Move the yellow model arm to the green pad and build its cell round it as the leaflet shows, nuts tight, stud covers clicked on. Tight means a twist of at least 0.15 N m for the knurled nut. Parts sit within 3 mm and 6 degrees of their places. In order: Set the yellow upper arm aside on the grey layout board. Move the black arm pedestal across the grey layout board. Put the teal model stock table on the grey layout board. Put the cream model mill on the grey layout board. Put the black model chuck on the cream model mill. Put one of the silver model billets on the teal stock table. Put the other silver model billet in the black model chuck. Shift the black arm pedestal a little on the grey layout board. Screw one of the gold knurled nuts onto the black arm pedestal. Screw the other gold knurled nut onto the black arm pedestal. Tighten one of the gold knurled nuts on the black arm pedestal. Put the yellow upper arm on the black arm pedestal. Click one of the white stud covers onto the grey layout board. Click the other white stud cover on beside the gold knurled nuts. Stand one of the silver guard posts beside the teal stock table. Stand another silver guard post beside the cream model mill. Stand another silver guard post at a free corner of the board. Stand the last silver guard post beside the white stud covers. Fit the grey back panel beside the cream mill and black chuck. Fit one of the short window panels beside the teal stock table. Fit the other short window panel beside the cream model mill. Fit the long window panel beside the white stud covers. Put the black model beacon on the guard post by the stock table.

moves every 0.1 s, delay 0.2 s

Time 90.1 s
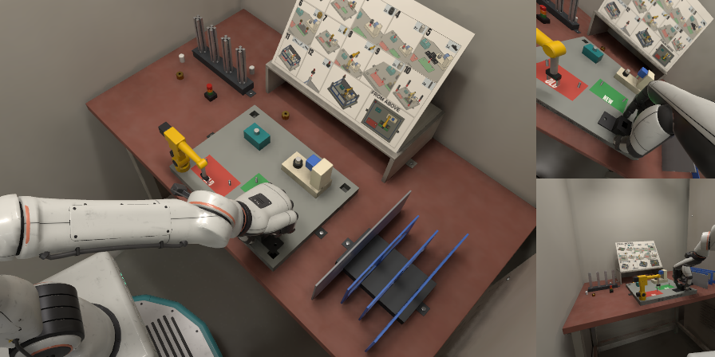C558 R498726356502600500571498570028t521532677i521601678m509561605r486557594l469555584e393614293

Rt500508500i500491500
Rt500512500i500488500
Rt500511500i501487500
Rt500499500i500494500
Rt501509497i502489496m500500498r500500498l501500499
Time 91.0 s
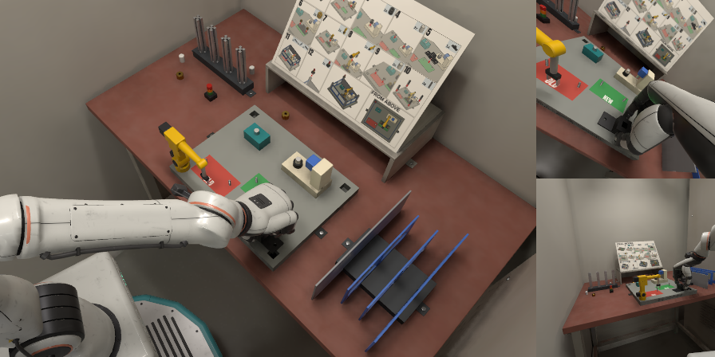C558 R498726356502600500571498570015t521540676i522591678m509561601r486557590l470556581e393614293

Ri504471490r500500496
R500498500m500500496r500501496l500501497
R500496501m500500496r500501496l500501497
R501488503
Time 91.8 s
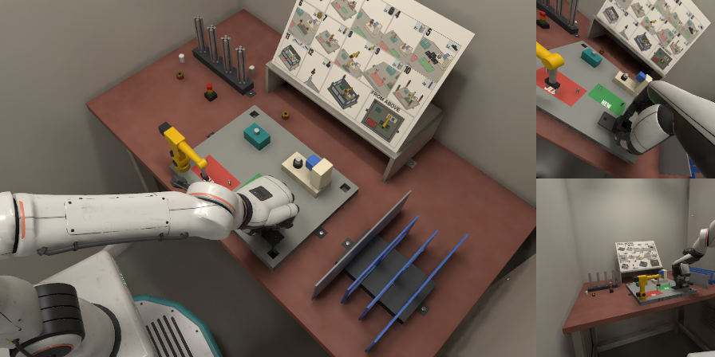C558 R499719361502600500571498570014t521541676i522591678m509561591r486558581l469559574e393614293

R508488549m500502498r500502499
R505501534
R502510517
R500508505502501499500
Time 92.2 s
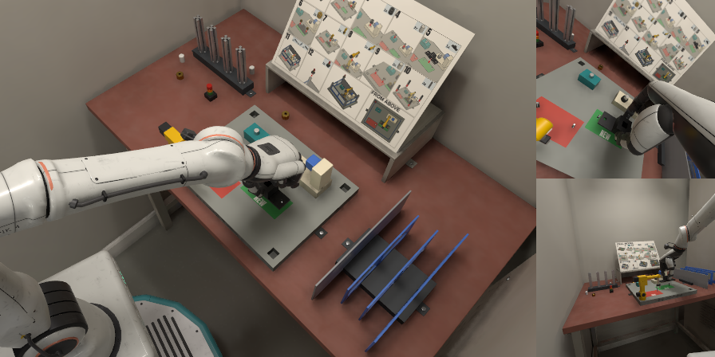C558 R503716382501600499572500570015t521541676i522591678m509563589r486560580l469559573e403613298

R500501500
hold
hold
hold
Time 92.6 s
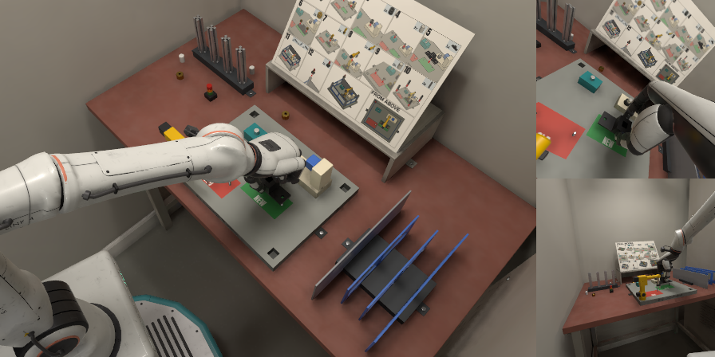C558 R503717383502600500573498569015t521541676i522591678m509563589r486560580l469559573e404613299

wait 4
R499500499
R499502499
R498503498501500499500
R498503498
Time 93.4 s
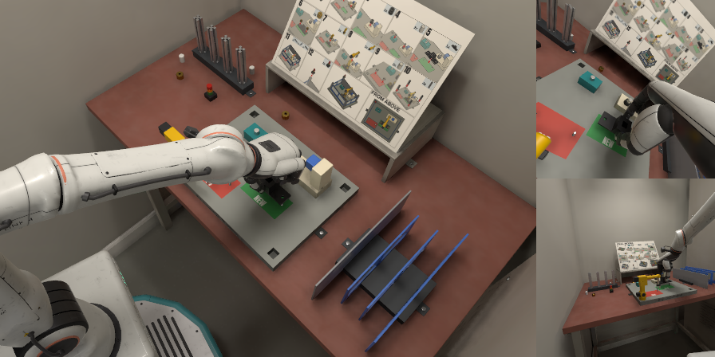C558 R503718383502600501573498569015t521541676i522591678m509563589r486560580l469559573e404613299

R499503499
R500504499
R499505499
R499504499500501500500
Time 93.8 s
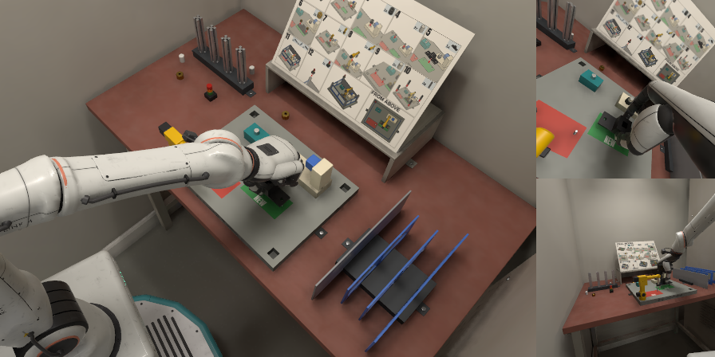C558 R503720382503600501573497569015t521541676i522591678m509563589r486560580l469559573e405614300

R500498499500500500500
hold
hold
hold
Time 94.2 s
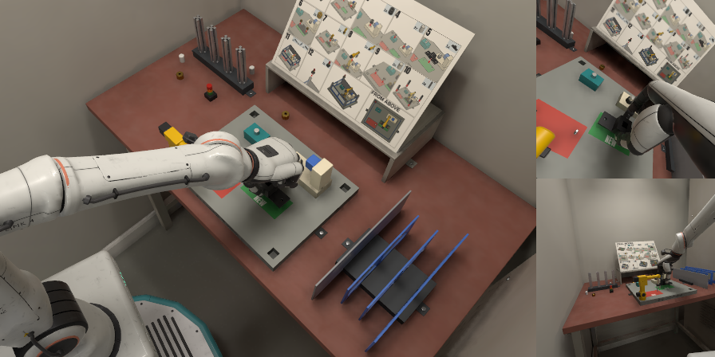C558 R503721382503600501573497569015t521541676i522591678m509563589r486560580l469559573e405614300

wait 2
R499498500
R499496500500501500500
hold
R500497499
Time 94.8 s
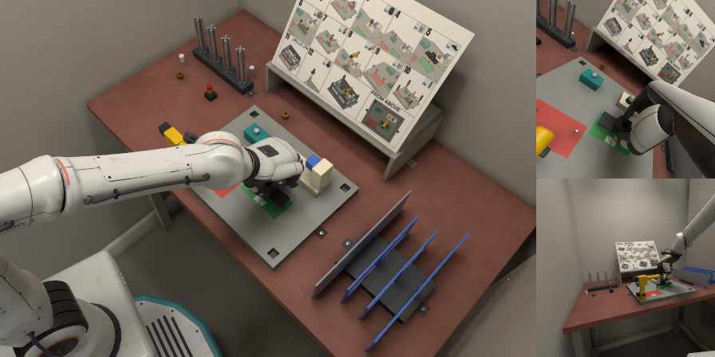C558 R503720383503600501573497568015t521541676i522591678m509563589r486560580l469559573e405614299

R501499499501500501500
R501501499
R500503499
R499504499
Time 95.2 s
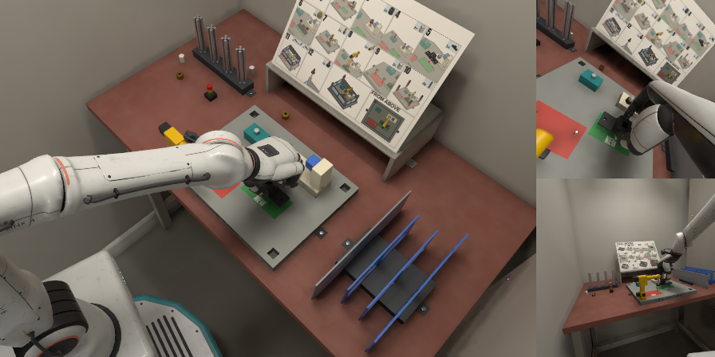C558 R503721383502600502573497568015t521541676i522591678m509563589r486560580l469559573e405614300

R499504499
R499504499
R500504499
R500504499
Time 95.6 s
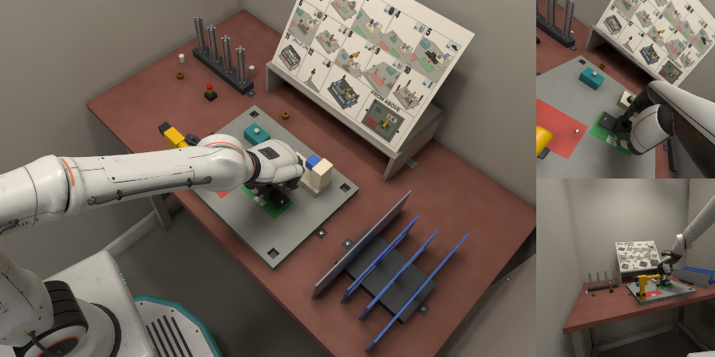C558 R503724383502600502573497568015t521541676i522591678m509563589r486560580l469559573e406614300

R500504499
R499503499
R499501499
hold
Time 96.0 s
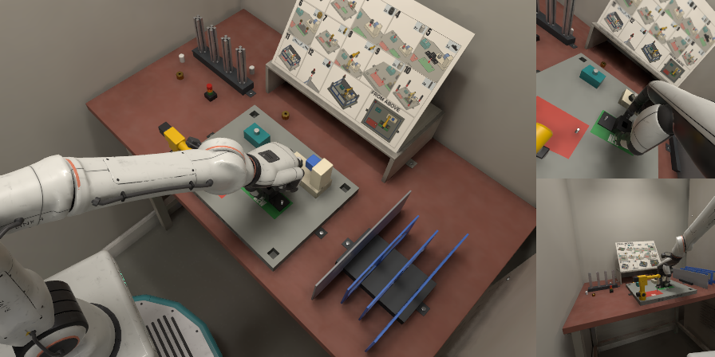C558 R503726383502600502573497568015t521541676i522591678m509563589r486560580l469559573e407614301

hold
R499500499t502516496i503483495
Rt500501500i500498500
Rt500499500i500501500
Rt500498500i500501500
R500500499t500498500i500501500
R500499499t500498500i500502500
R500498499t500495500i500506500m500500503r500498503l500499502
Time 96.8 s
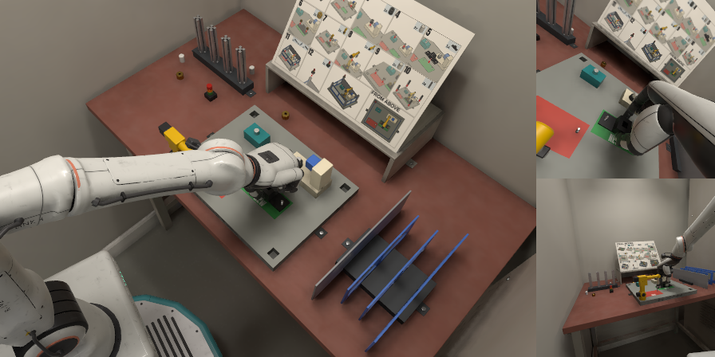C558 R503726383502600502573497568019t521538676i521594678m509563589r486560580l469559573e407614301

R500494499i500506499m500498510r500499505l500499505
R500483500i500503499m500497511r500499505l500498504
R498473503500499500500m499498510r500499509l501498508
R487472520500498500500i500499500m500500503
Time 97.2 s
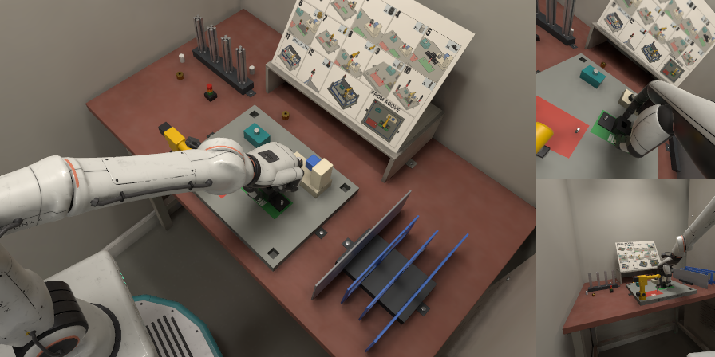C558 R503721383502600502573497568025t521534676i521600678m509561599r486559585l469557577e406614300

R476478537499497500500m500500503r500499507l501499505
R469488549499497500500m500500503l500500502
R467498553500497500500l501500502
R465503554500496501500m500501502r500500501
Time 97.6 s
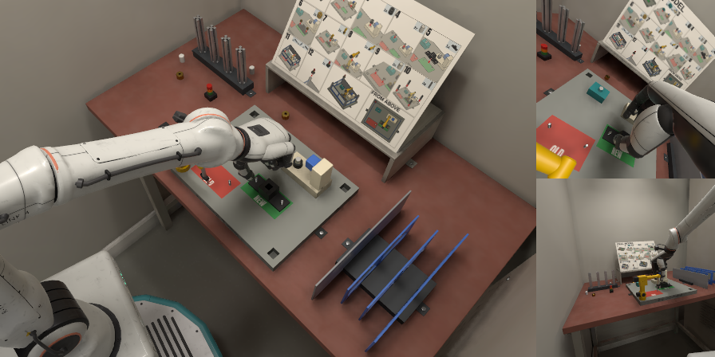C558 R492714399502600501570498571025t521533676i522600678m509560603r486557593l469556583e404614300

R465502553501495501500m500501502l501499501
R466502553501495501500m500501502
R466503553501495500500
R466503553501495500500
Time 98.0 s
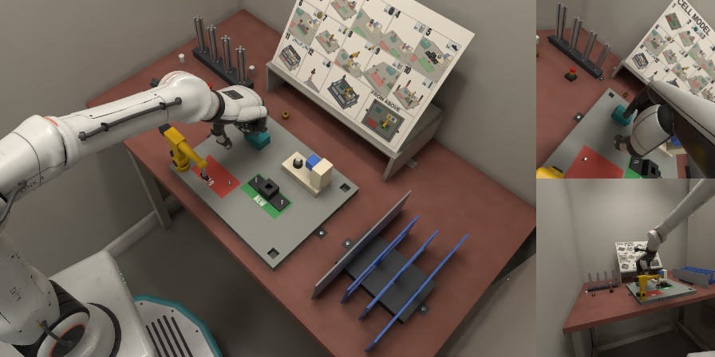C558 R478715423502600500566499575026t521533676i522600678m509561605r486557594l470555585e409615309

R466503553501495501500
R466503552502495501500
R466503553502495501500
R466502553501495500500
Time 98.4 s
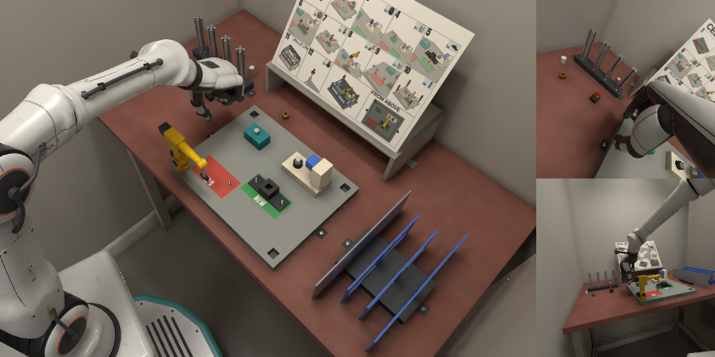C558 R465716444502600500561499579026t521533676i522600678m509561605r486557594l470555585e411618323

R467502552501495500500
R467502552502496501500
R466503553502496501500
R469507548501496500500
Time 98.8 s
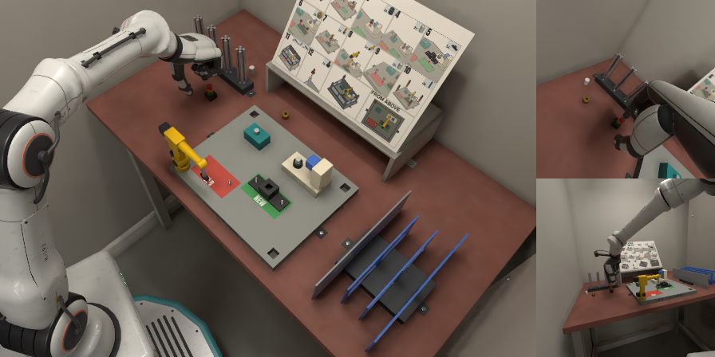C558 R448718470501600500555499583026t521533676i522600678m509561605r486557594l470555585e411625340

R475511539501497500500
R484516525
R493517511
R499511501
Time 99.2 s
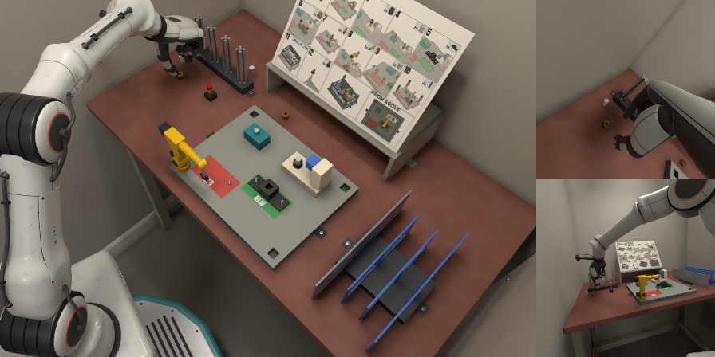C558 R439724485502600499552500585026t521533676i522600678m509561605r486557594l470555585e410634354

hold
hold
R500499499
Rt501502500i500499500
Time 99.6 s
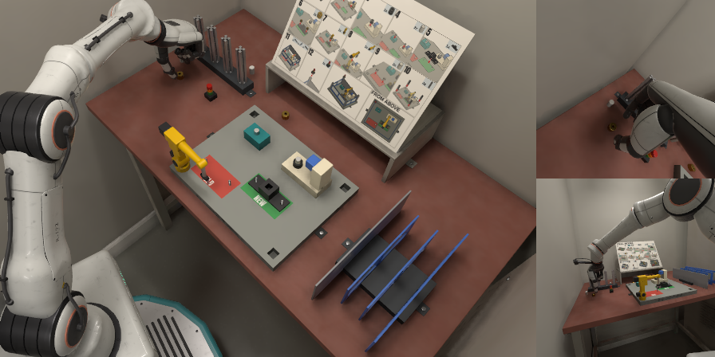C558 R439725485501600501552499585026t521533676i522600678m509561605r486557594l470555585e410635354

Rt501504500i500496500
hold
Rt500504500i500496500
Rt500499500i500501500
Rt500506499i500494499m500501498r500500499l500501499
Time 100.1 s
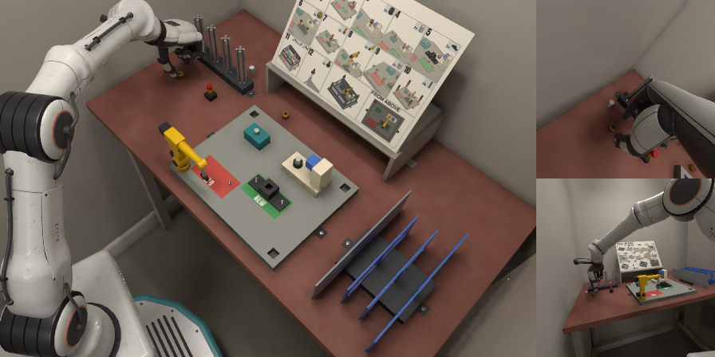C558 R439725485501600501552499585019t522538676i522596678m509561605r486557594l470555585e410635355

Rt499500500i500499500m500501500r499500500l500501500
Rt500504499i500495499r500500499
Rt501514497i502486497m500500497r500501497l500500497
Rt500501500i500499500m499500500r500500501l500499500
Rt501509498i501491498m500500498r500500498l500500498
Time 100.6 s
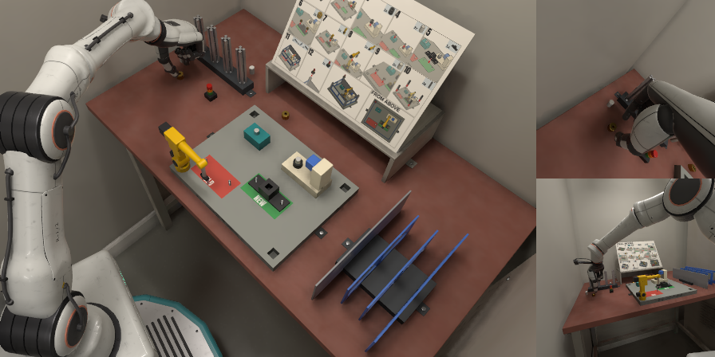C558 R439725485501600501552499585012t522543675i522590677m509562604r486557593l470556584e410635354

Rt499491502i498508502m500500503r500500502l501500502
Rm500500502r500500501
Rt499492502
Rl500500501
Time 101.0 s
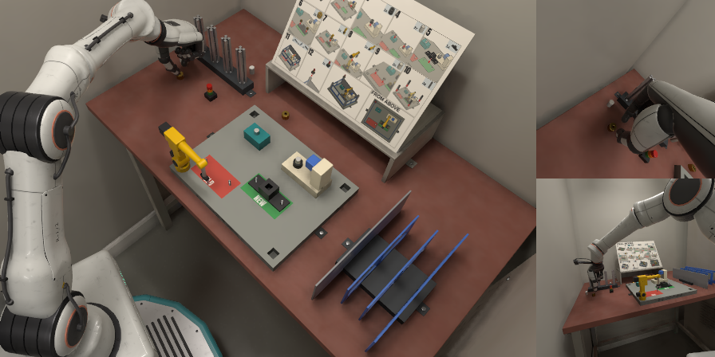C558 R439725485501600501552499585012t521542676i522590677m509562605r486557593l470556584e410635354

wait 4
R500498498
hold
R500498498
hold
hold
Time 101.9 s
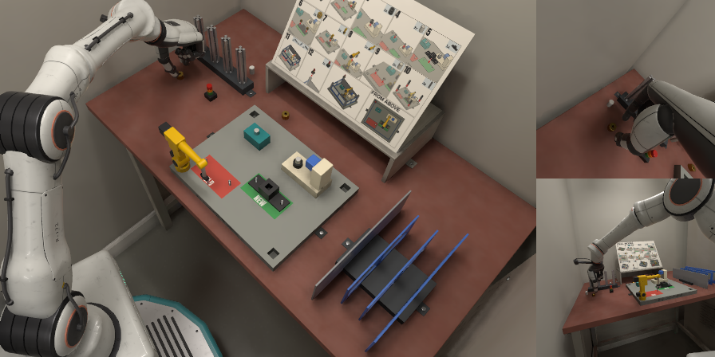C558 R439725485501600501552499585017t521539676i522592678m509562606r486557594l470556585e410635354

R496507502
R492516504500499501500
R493520503
R497517501
R499509500501500500500
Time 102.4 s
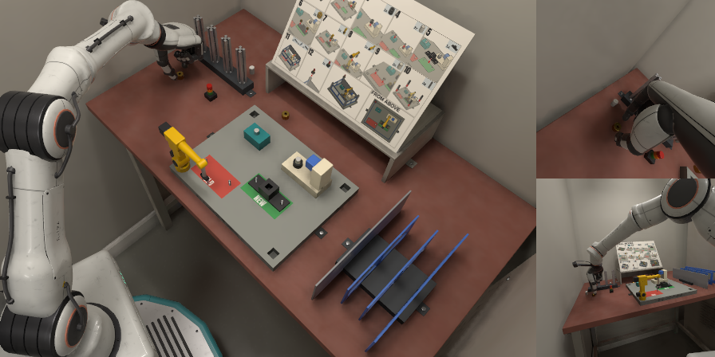C558 R437732487500600500551500586017t521539676i522592678m509562606r486557594l470556585e409637357

R499503499
hold
hold
Rt501503500i500498500
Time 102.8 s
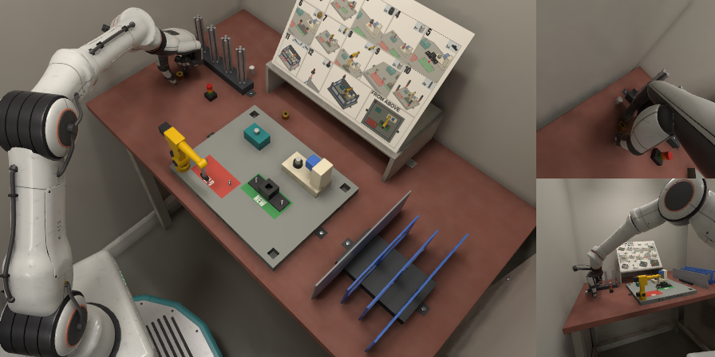C558 R436734487500600501551499586016t521540676i522592678m509562606r486557594l470556585e409638357

Rt500508500i500493500
Rt500512500i501489500
Rt500502500i500498500
Rt501507498i501493498m500500497r500500497l500500498
Rt502512496i502488496m500499495r500500496l501500496
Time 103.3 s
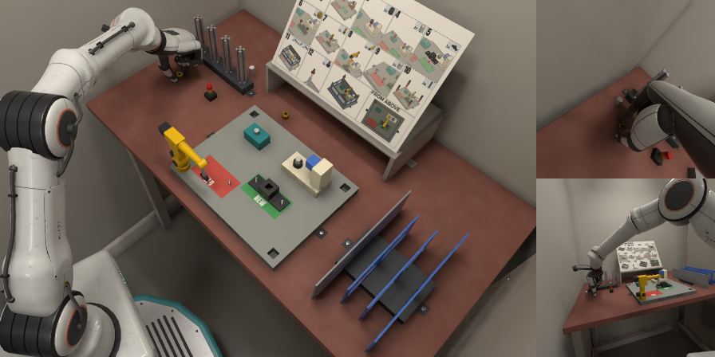C558 R436734487500600501552499586006t521546677i522586679m509562606r486557594l470556585e409638357

Rt502515495i502486495r500500496l501501496
Rt501515496i502486496m500500495r500500496l501501496
Rm500500495r500500496l501501496
R500498499r500501496
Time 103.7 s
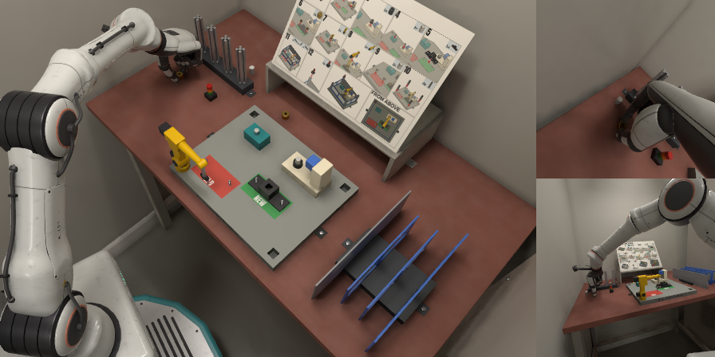C558 R436734487500600501552499586004t521548676i522585677m509562601r486557589l470556580e409638357

R500496499t502515496m500500496r500501496l500501497
R501488497i502486495m500500496r500501496l500501497
R504478492500501500500
R514471476500502500500m500500496r499501496l500501497
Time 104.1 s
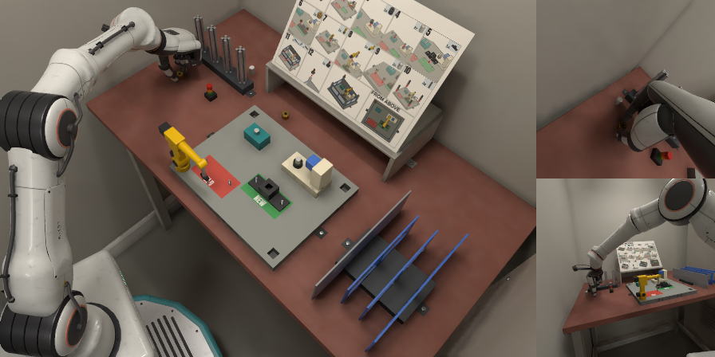C558 R437732487500600501552499586004t521548676i522585678m509562595r486558584l470558576e409637357

R523470461500502500500m500500496l500501497
R530473450500503500500
R532478445500504500500m500501497r500502499l500501499
R534482443499505500500
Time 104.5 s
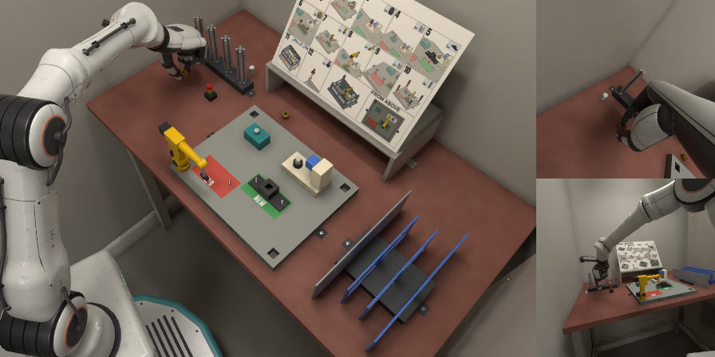C558 R447719469501600502555498583004t521548676i522585678m509562590r486559580l469559573e411627343

R534484443498505501500
R534486443498505501500m500501500r499502499
R535488442499505500500
R535491442499505500500
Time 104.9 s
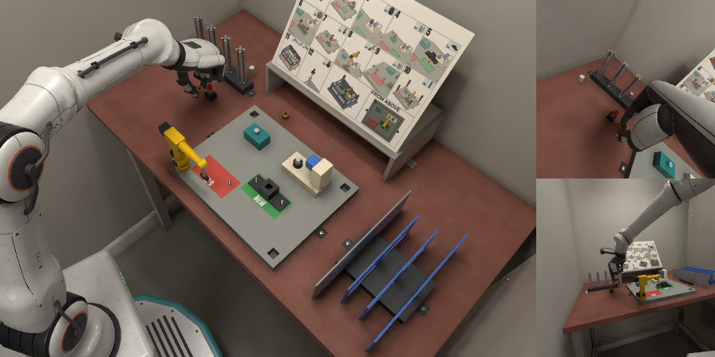C558 R460713448500600502560498580005t521548676i522585678m509563589r486560580l469560572e411618324

R536493441498505500500
R535496442498505500500
R536499440498505500500
R536502440498505500500
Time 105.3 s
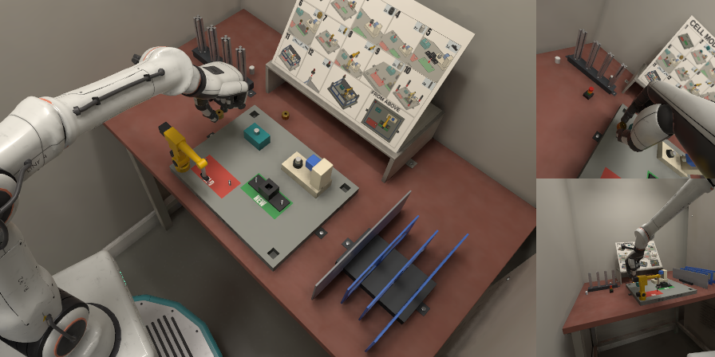C558 R477711420500600502567498574005t521548676i522585678m510564589r485561579l469560572e408614308

R535504443499504500500
R532508446499504500500
R528512453498503499500
R518517469498502499500
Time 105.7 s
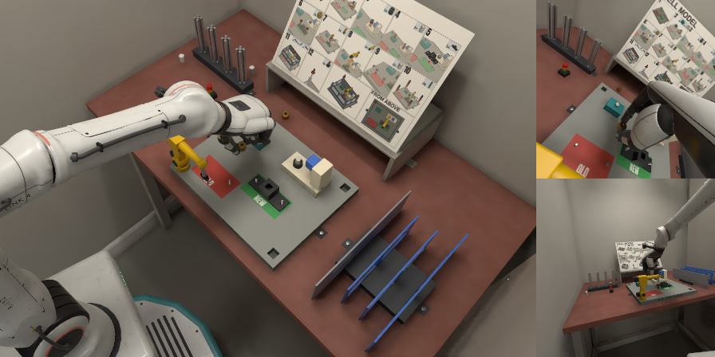C558 R490713399500600503571498571005t521548676i522585678m510564589r485561579l469560572e404613300

R509519484
R503513494
hold
hold
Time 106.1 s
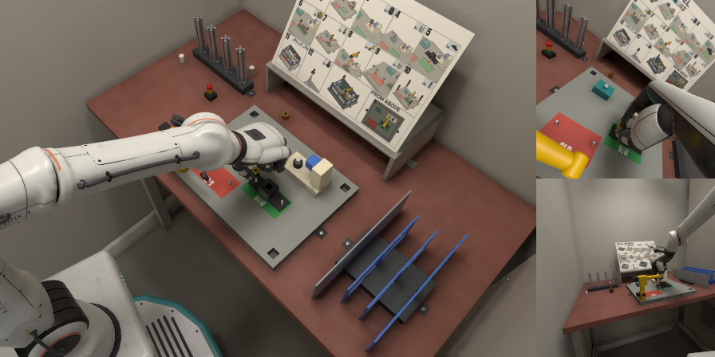C558 R495720391500600501572499570005t521548676i522585678m510564589r485561579l469560572e404614300

hold
hold
hold
hold
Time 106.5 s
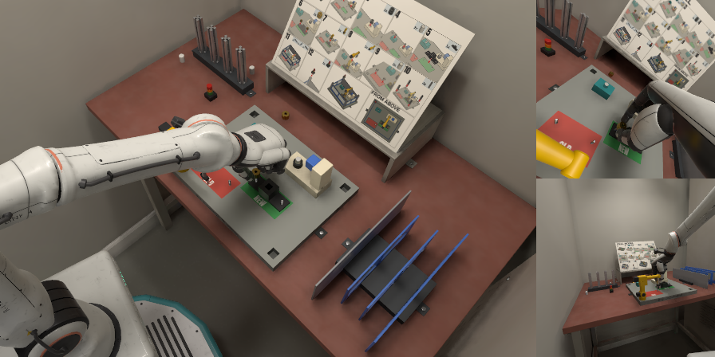C558 R495720391501600501572499570005t521548676i522585678m510564589r485561579l469560572e404613300

Rt503515496i502487496
hold
R500500500
hold
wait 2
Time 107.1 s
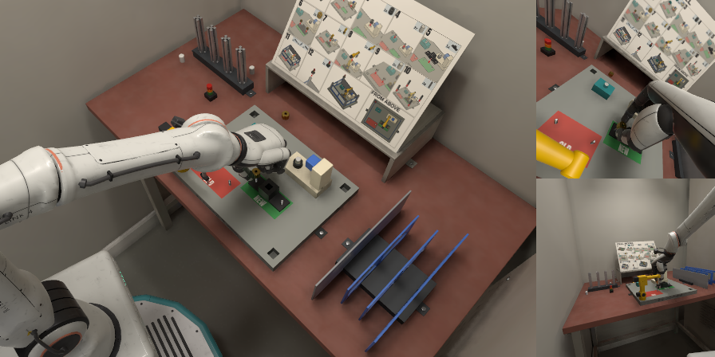C558 R495720391501600501572499570005t522548676i522585678m510564589r485561579l469560572e404614300

R500500499
R500503499
R500505499
R500505499
R500505499500500499500
